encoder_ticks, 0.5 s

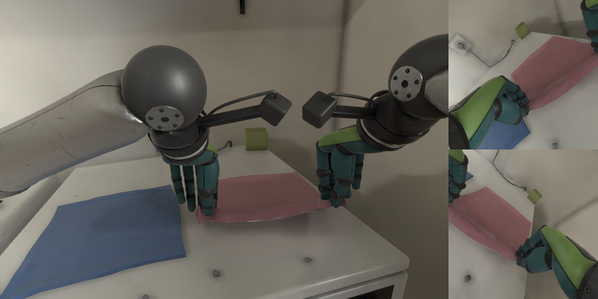R joints 53 23 -57 84 50 -58 7, 631 -26 61, 6 6 -100, 74 66 9, 0, tips 13 36 125, 22 51 126, 3 50 126, -13 47 121, -28 49 109. L joints 41 26 -57 113 10 -112 86, 508 128 60, 2 2 -100, -83 -56 -3, 0, tips 16 -42 122, 21 -58 125, 4 -56 124, -12 -53 122, -27 -55 109. Camera 254 -90 269, 77 55 -33, 56 -82 -6
2649,2315,1398,3004,2619,1388,2123,0,13,36,125,22,51,126,3,50,126,-13,47,121,-28,49,109,2515,2344,1395,3329,2156,778,3024,0,16,-42,122,21,-58,125,4,-56,124,-12,-53,122,-27,-55,109

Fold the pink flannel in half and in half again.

2674,2311,1406,3013,2631,1357,2132,0,17,59,117,20,38,121,4,44,123,-12,47,122,-28,50,109,2546,2344,1405,3345,2184,745,3018,0,16,-52,118,20,-49,122,4,-55,124,-12,-53,122,-27,-55,109
